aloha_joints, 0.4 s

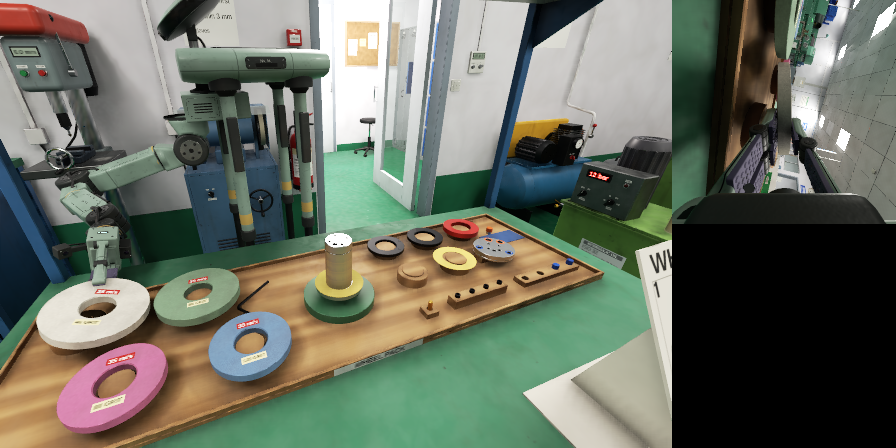R joints 6 76 -97 121 1 -23 -28, 434 583 66, -7 99 -9, -21 8 97, 16. Torso joints 613. Base. Camera 227 1185 418, -38 -81 -45, -90 43 -1
[0.099, 1.331, -1.692, 2.109, 0.023, -0.401, -0.483, 0.13, 0.613, 0.000, 0.000, 0.000]

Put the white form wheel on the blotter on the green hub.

[0.114, 1.240, -1.632, 2.111, 0.038, -0.367, -0.426, 0.00, 0.613, 0.000, 0.000, 0.000]
